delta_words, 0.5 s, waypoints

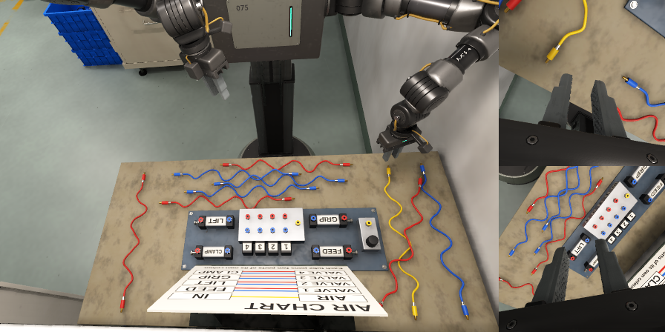R -137 549 535, 20 97 -12, 76 -23 -61, 30. L 374 866 503, 4 100 -7, -96 1 -29, 22. Base. Camera 1048, -9 87 49, 99 11 0

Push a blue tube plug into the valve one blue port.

R right 0 L right 157 down 71 away 8 tipaway 29 cw 16 tipright 2 B500500500
